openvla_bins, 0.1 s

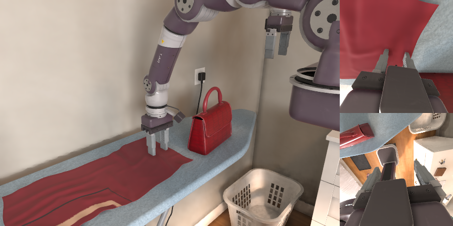R 370 -209 922, 1 94 35, 71 -26 66, 94. L -40 117 882, 1 94 35, 74 -24 63, 43. Camera 1311, -1 -94 -35

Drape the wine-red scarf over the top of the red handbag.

128 128 129 128 128 128 255 128 127 128 128 128 128 117
